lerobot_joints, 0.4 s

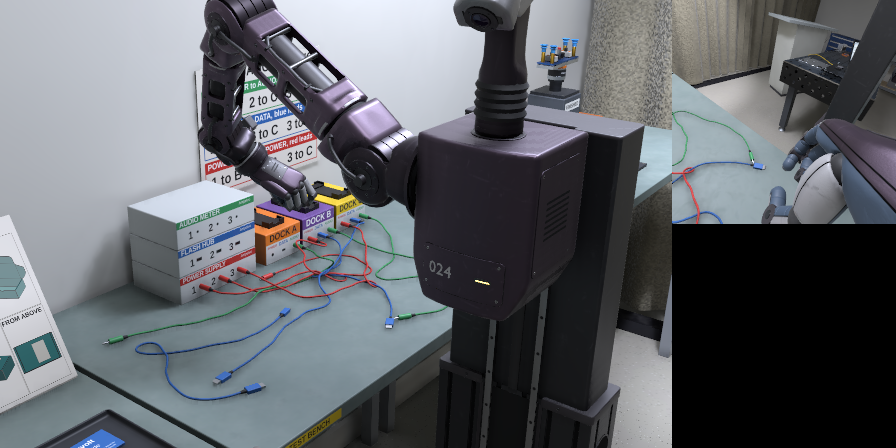R joints -7 131 -101 105 -26 56 3, -103 -482 1099, -44 -12 -89, -27 96 1, 10, tips 14 23 90, 15 55 92, 6 36 62, -8 34 55, -18 32 50. Torso joints 773. Base. Camera 994 491 1642, -73 -58 -37, -63 78 1
{"j1.pos": -7.2, "j2.pos": 130.9, "j3.pos": -100.8, "j4.pos": 105.4, "j5.pos": -26.0, "j6.pos": 56.1, "j7.pos": 2.6, "grip.pos": 12, "thumb_x.pos": 14.3, "thumb_y.pos": 23.3, "thumb_z.pos": 90.4, "index_x.pos": 14.6, "index_y.pos": 55.2, "index_z.pos": 91.7, "middle_x.pos": 5.6, "middle_y.pos": 36.1, "middle_z.pos": 62.4, "ring_x.pos": -8.0, "ring_y.pos": 33.7, "ring_z.pos": 55.4, "little_x.pos": -18.2, "little_y.pos": 32.4, "little_z.pos": 50.3, "t1.pos": 773.1, "forward.pos": 0.0, "left.pos": 0.0, "turn_left.pos": 0.0}

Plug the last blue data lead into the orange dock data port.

{"j1.pos": -7.3, "j2.pos": 114.9, "j3.pos": -98.5, "j4.pos": 93.8, "j5.pos": -25.4, "j6.pos": 52.9, "j7.pos": 6.8, "grip.pos": 12, "thumb_x.pos": 14.1, "thumb_y.pos": 23.0, "thumb_z.pos": 90.6, "index_x.pos": 14.6, "index_y.pos": 56.2, "index_z.pos": 91.7, "middle_x.pos": 5.6, "middle_y.pos": 36.1, "middle_z.pos": 62.5, "ring_x.pos": -8.0, "ring_y.pos": 33.8, "ring_z.pos": 55.5, "little_x.pos": -18.1, "little_y.pos": 32.3, "little_z.pos": 50.3, "t1.pos": 773.1, "forward.pos": -0.1, "left.pos": 0.0, "turn_left.pos": 0.0}
